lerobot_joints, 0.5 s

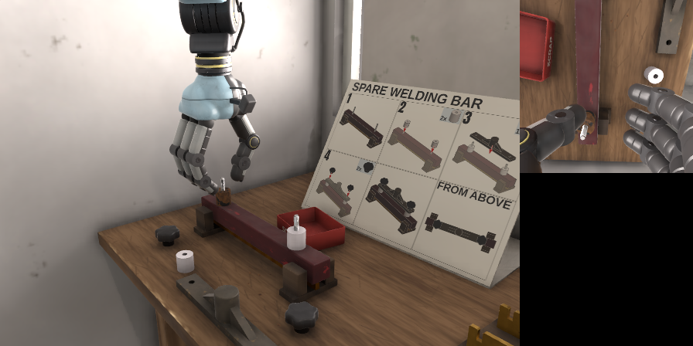R joints 46 53 25 82 -26 51 -133, 734 -392 145, -1 0 -100, -50 87 1, 45, tips 0 -35 176, 30 32 178, 0 32 178, -30 33 178. Torso joints 580. Camera -69 -401 426, 94 -7 -33, -9 -100 -3
{"j1.pos": 45.6, "j2.pos": 53.3, "j3.pos": 24.9, "j4.pos": 82.1, "j5.pos": -26.0, "j6.pos": 50.7, "j7.pos": -132.7, "grip.pos": 29, "thumb_x.pos": 0.0, "thumb_y.pos": -35.4, "thumb_z.pos": 175.8, "index_x.pos": 30.3, "index_y.pos": 32.5, "index_z.pos": 177.9, "middle_x.pos": 0.0, "middle_y.pos": 32.5, "middle_z.pos": 177.9, "ring_x.pos": -30.3, "ring_y.pos": 32.6, "ring_z.pos": 178.0, "t1.pos": 580.1}

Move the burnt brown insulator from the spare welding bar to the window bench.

{"j1.pos": 41.7, "j2.pos": 60.6, "j3.pos": 24.2, "j4.pos": 71.9, "j5.pos": -26.5, "j6.pos": 52.9, "j7.pos": -132.4, "grip.pos": 29, "thumb_x.pos": 0.0, "thumb_y.pos": -35.5, "thumb_z.pos": 175.9, "index_x.pos": 30.3, "index_y.pos": 32.8, "index_z.pos": 177.8, "middle_x.pos": 0.0, "middle_y.pos": 32.1, "middle_z.pos": 177.8, "ring_x.pos": -30.3, "ring_y.pos": 33.0, "ring_z.pos": 178.0, "t1.pos": 580.2}
